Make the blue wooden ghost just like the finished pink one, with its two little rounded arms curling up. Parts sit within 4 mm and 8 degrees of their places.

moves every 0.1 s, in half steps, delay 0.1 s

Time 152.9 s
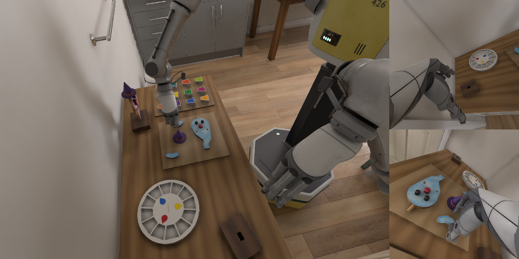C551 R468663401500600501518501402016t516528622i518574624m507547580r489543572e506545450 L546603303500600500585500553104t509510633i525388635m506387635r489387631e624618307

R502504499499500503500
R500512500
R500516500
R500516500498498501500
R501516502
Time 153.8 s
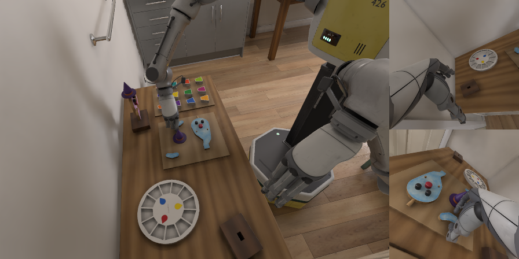C551 R467669400499600500519500402016t516528622i518574624m507547580r489543572e506551450 L546603303500600500585500553104t509510633i525388635m506387635r489387631e624618307

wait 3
R503500501
R503502501
hold
R501500502
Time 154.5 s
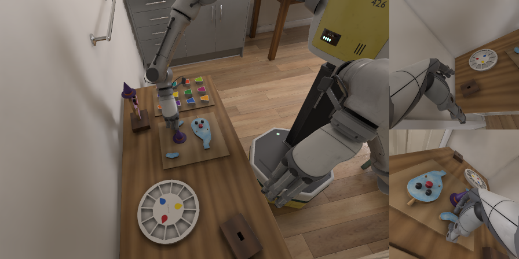C551 R467669400499600500519500402016t516528622i518574624m507547580r489543572e506551450 L546603303500600500585500553104t509510633i525388635m506387635r489387631e624618307

R503500501
R503502501
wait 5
R501500504i499501501
R502498506
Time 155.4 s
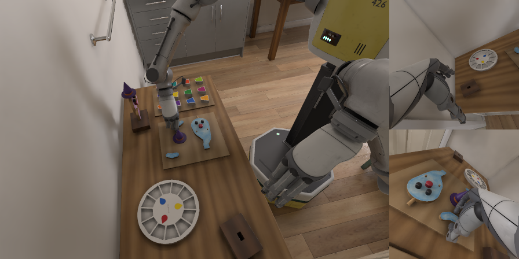C551 R467669400499600500519500402016t516528622i518573623m507547580r489543572e505552450 L546603303500600500585500553104t509510633i525388635m506387635r489387631e624618307

hold
R501500504
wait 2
Rt501504500i501496500
Rt501505500i501495500
Rt501505500i501495500
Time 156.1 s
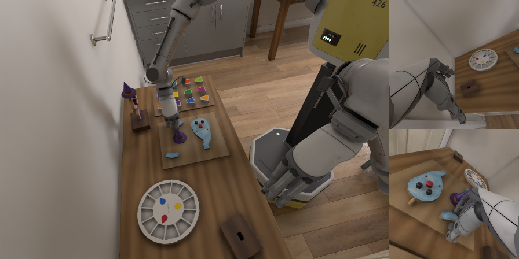C551 R467669401499600500519500402016t516528622i517574624m507547580r489543572e505551450 L546603303500600500585500553104t509510633i525388635m506387635r489387631e624618307

Rt501505500i500495500
Rt501505500i500495500
Rt501505500i501495500
Rt500502499i500498499
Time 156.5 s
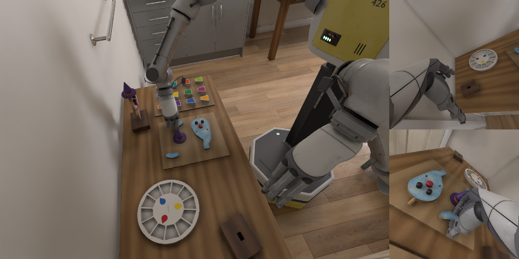C551 R467669401499600500519500402007t517535622i518568624m507547580r489543572e505551450 L546603303500600500585500553104t509510633i525388635m506387635r489387631e624618307

Rt500504498i501495498m500500497r500500497
Rt500505498i501494497
Rt500506498m500500496r500500497
Rt500506498m500500497r500500497
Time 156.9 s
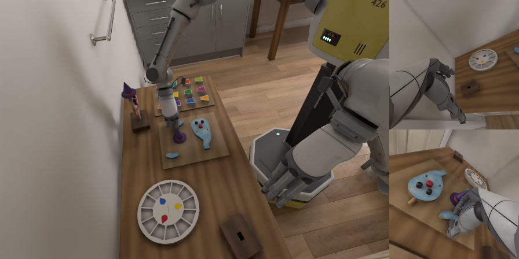C551 R467669401499600500519500402005t517535622i518567623m507547577r489543569e505551450 L546603303500600500585500553104t509510633i525388635m506387635r489387631e624618307

R503500501t500506499m500500497r500500497
Rt500505499m500500497r500500497
hold
Rm500500497r500501497
hold
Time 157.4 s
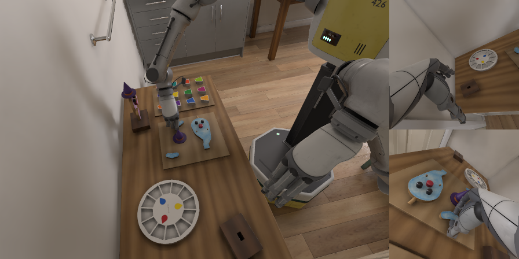C551 R467670401499600500519500402005t517535622i519567623m507547573r489544565e505552450 L546603303500600500585500553104t509510633i525388635m506387635r489387631e624618307

Rt500506498m500500497r500501497
hold
Rm500501498r500501498
hold
hold
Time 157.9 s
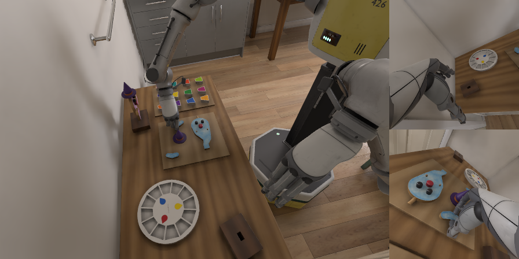C551 R467670401499600500519500402006t517536622i518567623m507548569r489546560e505552450 L546603303500600500585500553104t509510633i525388635m506387635r489387631e624618307

R503500501
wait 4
R503498501
R503494503
R503490501
R503484501
R502482499
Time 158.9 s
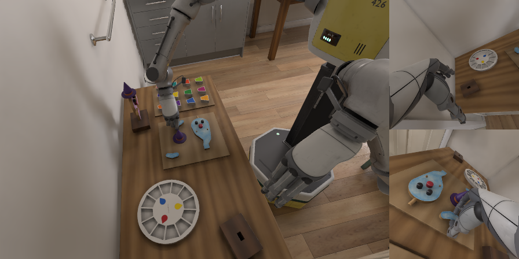C551 R467669401499600500519500402006t517536622i518567623m507548569r489546560e505551451 L546603303500600500585500553104t509510633i525388635m506387635r489387631e624618307

R503482501
R503488501
hold
hold
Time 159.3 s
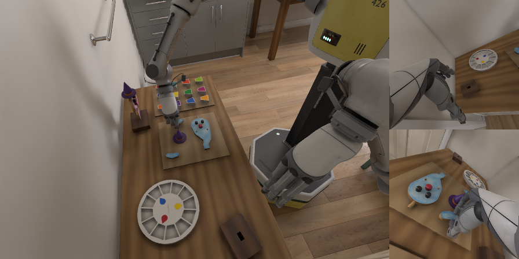C551 R468666401499600500519500402006t517536622i518567623m507548569r489546560e506548451 L546603303500600500585500553104t509510633i525388635m506387635r489387631e624618307

R503490501
R506482504
R515474505
R525472503
R539476496500496500500
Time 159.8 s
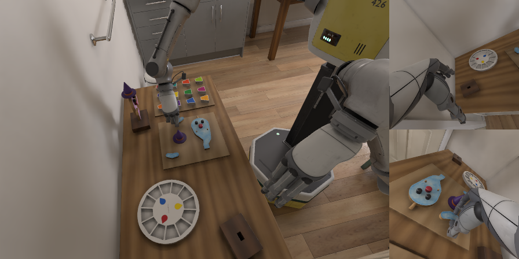C551 R469663401499600500519500402006t517536622i518567623m507548569r489546560e506545452 L546603303500600500585500553104t509510633i525388635m506387635r489387631e624618307

R554484490499492498500
R563490485499490498500
R566494483500490500500
R568496481500490500500
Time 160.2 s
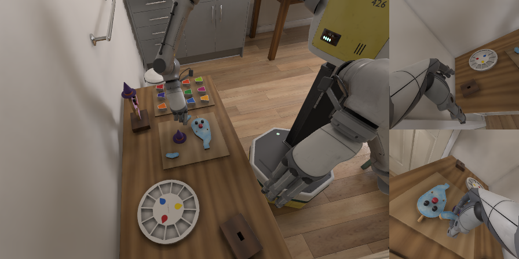C551 R479660400499600499524500403006t517536622i518567623m507548569r489546560e507538452 L546603303500600500585500553104t509510633i525388635m506387635r489387631e624618307

R566498481501490497500
R566498481501490497500
R565500484499492498500
R556504485
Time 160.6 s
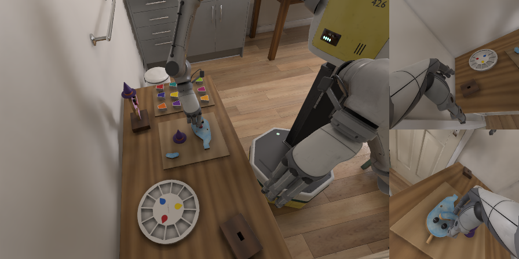C551 R492660396500600500530500405006t517536622i518567623m507548569r489546560e509534450 L546603303500600500585500553104t509510633i525388635m506387635r489387631e624618307

R546508487500498500500
R535508491
R526504495
hold
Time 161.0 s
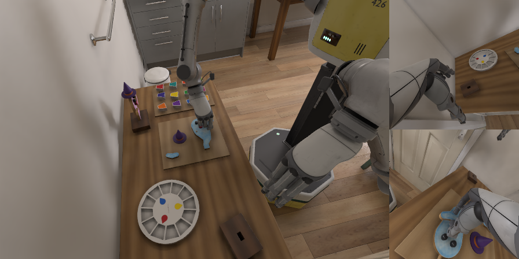C551 R502661393500600500533500405006t517536622i518567623m507548569r489546560e509534448 L546603303500600500585500553104t509510633i525388635m506387635r489387631e624618307

R504500500
hold
R503498501
hold
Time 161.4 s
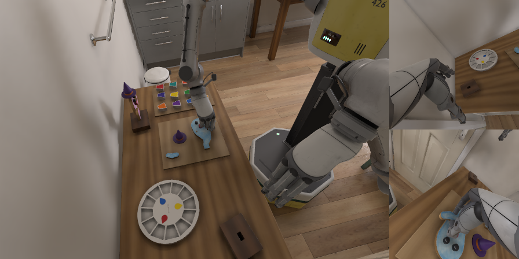C551 R504661392500600500533500405006t517536622i518567623m507548569r489546560e509534448 L546603303500600500585500553104t509510633i525388635m506387635r489387631e624618307

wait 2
R501502502
R501506502
R501508502
R502508499
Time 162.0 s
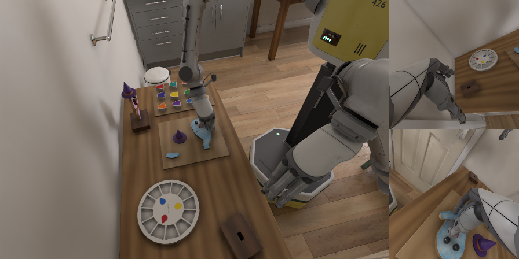C551 R504662392500600500533500405006t517536622i518567623m507548569r489546560e509535448 L546603303500600500585500553104t509510633i525388635m506387635r489387631e624618307

R502508499
R503508501
R501506502
R501504502
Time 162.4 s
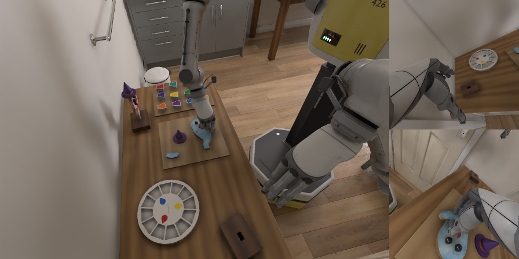C551 R504665392500600500533500405006t517536622i518567623m507548569r489546560e508537448 L546603303500600500585500553104t509510633i525388635m506387635r489387631e624618307

hold
R503502501
hold
R503502501
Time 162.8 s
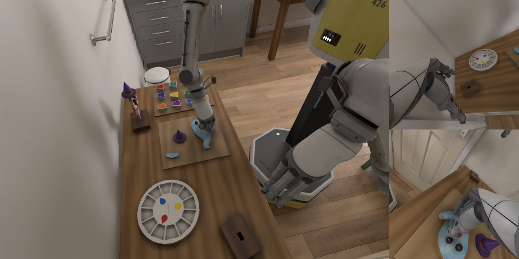C551 R504665392500600500533500405006t517536622i518567623m507548569r489546560e508538448 L546603303500600500585500553104t509510633i525388635m506387635r489387631e624618307

R501502502
R501502502
R503502501
R503502501
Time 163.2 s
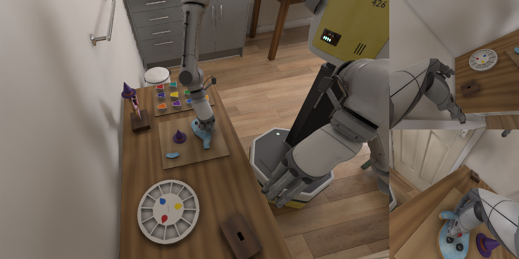C551 R503666392500600500533500405006t517536622i518567623m507548569r489546560e508538448 L546603303500600500585500553104t509510633i525388635m506387635r489387631e624618307

R503502501
R500504500
R501498502
hold
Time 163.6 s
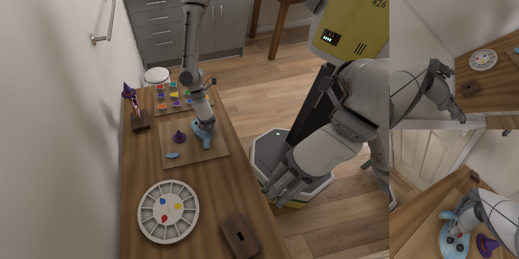C551 R504666392500600500532500405006t517536622i518567623m507548569r489546560e508539447 L546603303500600500585500553104t509510633i525388635m506387635r489387631e624618307

hold
hold
hold
hold
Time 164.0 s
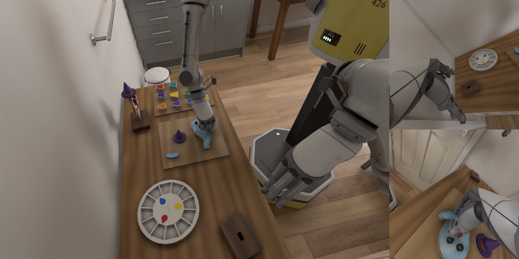C551 R504666392500600500533500405006t517536622i518567623m507548569r489546560e508538448 L546603303500600500585500553104t509510633i525388635m506387635r489387631e624618307

R500500500
R500502500
hold
R503502501
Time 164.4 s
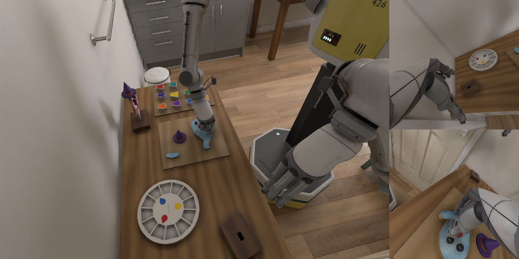C551 R503666392500600500532500405006t517536622i518567623m507548569r489546560e508539448 L546603303500600500585500553104t509510633i525388635m506387635r489387631e624618307

hold
R501504502
hold
R501502502
hold
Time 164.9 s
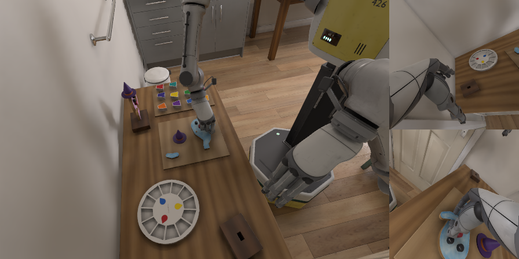C551 R504666392500600500532500405006t517536622i518567623m507548569r489546560e508539447 L546603303500600500585500553104t509510633i525388635m506387635r489387631e624618307

hold
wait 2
Rt500503499i500498499
R501500502t500500499i500499500
R501498502t500499500i500501500
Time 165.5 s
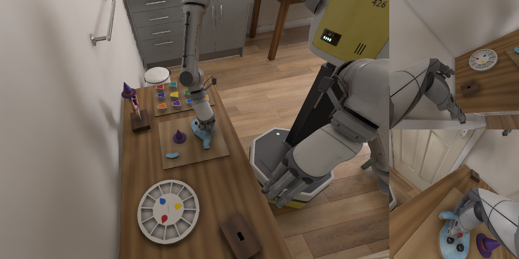C551 R503666392500600500532500405006t517536622i518567623m507548569r489546560e508539447 L546603303500600500585500553104t509510633i525388635m506387635r489387631e624618307

hold
R503496501t500499500i500501499
R503496503t500498500i500501500
R503490501t500497500i500502500
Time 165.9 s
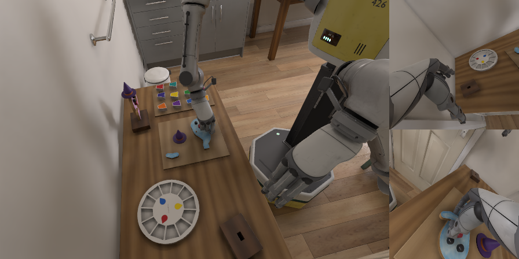C551 R503666392500600500533500405008t517534622i518569623m507548569r489546560e508538448 L546603303500600500585500553104t509510633i525388635m506387635r489387631e624618307

R501484502
R498482501t500498500m500499504r500499504
R498484501m500499507r500498506
R496488500t500499501m500499508r500498508
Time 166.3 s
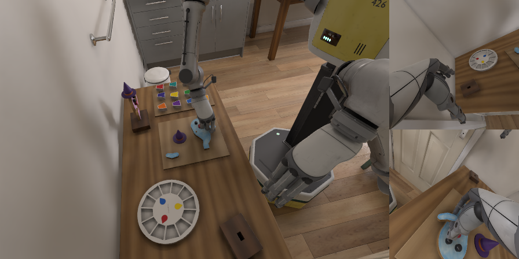C551 R503664392500600500532500405011t517532622i518571623m507548570r489545561e509536448 L546603303500600500585500553104t509510633i525388635m506387635r489387631e624618307

Rm500500506r500499506
R498498501m500500504r500500504
Rr500500502
Rm500500502
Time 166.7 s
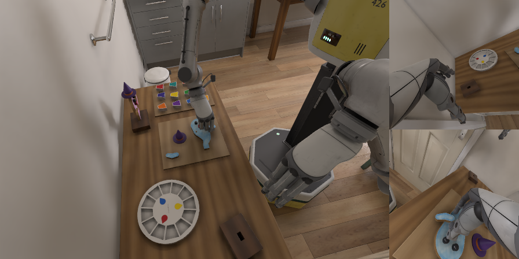C551 R502662392500600500533500405012t516531622i518571623m507547578r489543570e509535448 L546603303500600500585500553104t509510633i525388635m506387635r489387631e624618307

Rr500500501
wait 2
R503492501
R503486503501498502500
R508488503
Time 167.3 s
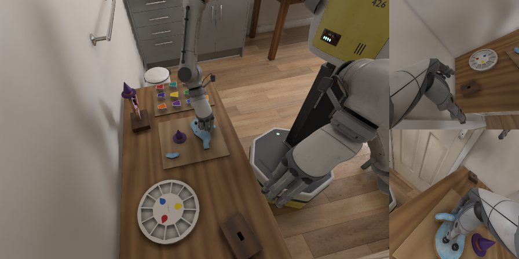C551 R502662392500600500533500405012t516531622i518571623m507547580r489543571e509535448 L546603303500600500585500553104t509510633i525388635m506387635r489387631e624618307

R512494504
R510498503
hold
hold
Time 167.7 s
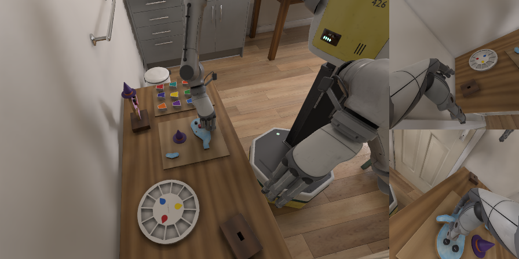C551 R504661392499600500533500406012t516531622i518571623m507547580r489543571e509533448 L546603303500600500585500553104t509510633i525388635m506387635r489387631e624618307

hold
Rt501502500i500499501
Rt501505500i500496501
Rt501505500
Rt501505500i500494500
Rt501505500i501494500
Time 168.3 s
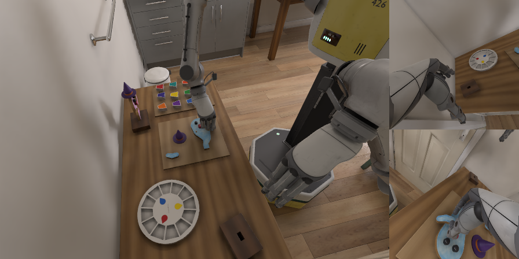C551 R504661392499600500533500406006t517535623i518568624m507547580r489543571e509533448 L546603303500600500585500553104t509510633i525388635m506387635r489387631e624618307

Rt501505500i501494500
Rt501505500i501494500
Rt501505500i501494500
Rt501505500i501494499
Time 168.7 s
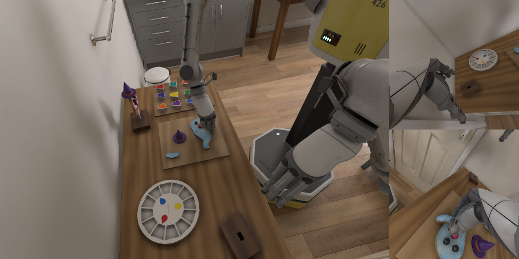C551 R504661392499600500533500406000t518541623i519561624m507547580r489543571e509533448 L546603303500600500585500553104t509510633i525388635m506387635r489387631e624618307

Rt500503499i500497498m500500499
Rt501506498i501494497m500500497r500501497
R503500501t501509496i501491495m500500496r500500497
Rt501509497i501492496m500500496r500500497
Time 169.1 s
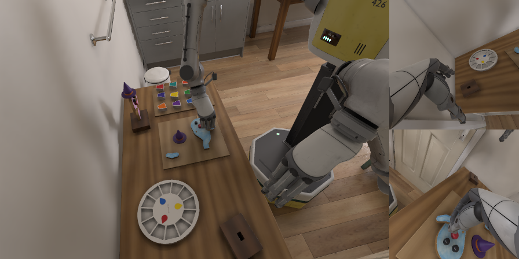C551 R504661392499600500533500406000t519545622i520557624m507547578r489544569e509533448 L546603303500600500585500553104t509510633i525388635m506387635r489387631e624618307

R501502502t501508497m500500497r500500497
R501502502t501508497m500500497r500500497
Rt501508497m500500497r500500497
Rt501508497m500500497r500501497
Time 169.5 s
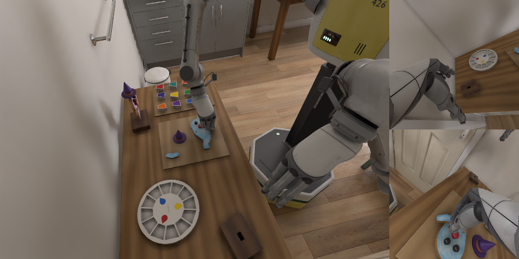C551 R504662392499600500533500406000t519545622i520556623m507547574r489544566e509534448 L546603303500600500585500553104t509510633i525388635m506387635r489387631e624618307

Rt501508497m500500497r500501497
Rt501508497m500500497r500501497
Rt501508497m500501497
R501500502t501508497r500501498
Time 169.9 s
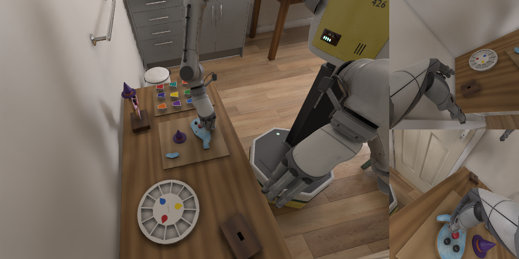C551 R504662392499600500533500406000t519545622i520556623m507547570r489545562e509534448 L546603303500600500585500553104t509510633i525388635m506387635r489387631e624618307

R501502502t501508497m500501498r500501499
Rt501508497r500501499
Rt501508497
R500500500t501508497
R498502501t501508497
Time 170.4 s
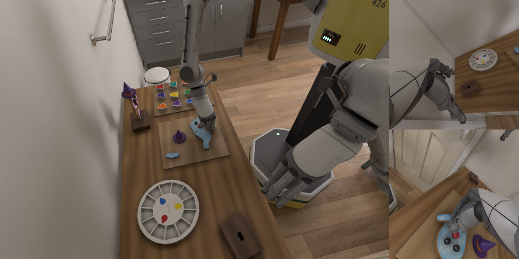C551 R504662392499600500533500406000t519545622i520556624m507548567r489546560e509534448 L546603303500600500585500553104t509510633i525388635m506387635r489387631e624618307

R498502501t501508497
R498500501t501508497
R498500501t501508497
Rt501508497
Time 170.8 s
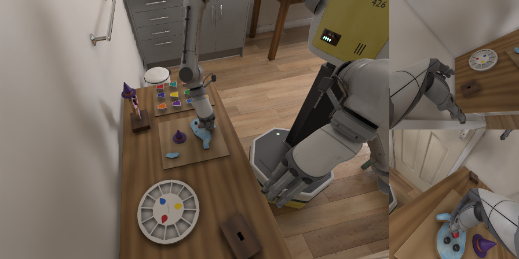C551 R503663392499600500533500406000t519545622i520556624m507548567r489546560e509535448 L546603303500600500585500553104t509510633i525388635m506387635r489387631e624618307

Rt501508497
Rt501508497
Rt501508497
Rt501508497
Rt501508497
R501500502t501508497
R498500501t501508497
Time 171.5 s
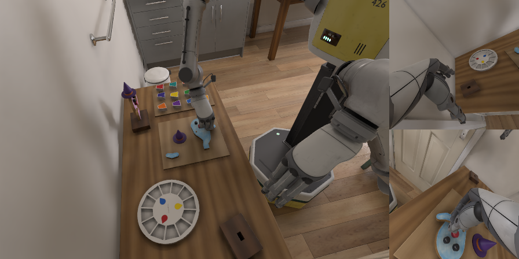C551 R503663392499600500533500406000t519545622i520556624m507548567r489546560e509535448 L546603303500600500585500553104t509510633i525388635m506387635r489387631e624618307

R498500501t501508497
R500500500t501508497
R501502502t501508497
R501502502t501508497
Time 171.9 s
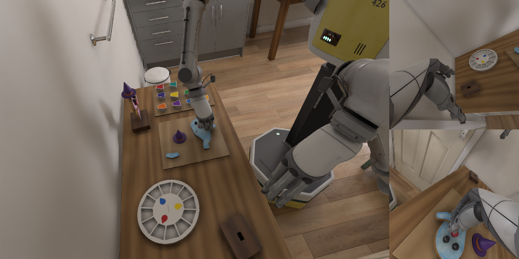C551 R502663392499600500533500406000t519545622i520556624m507548567r489546560e509536447 L546603303500600500585500553104t509510633i525388635m506387635r489387631e624618307

Rt501508497
Rt501508497
Rt501508497
Rt501508497
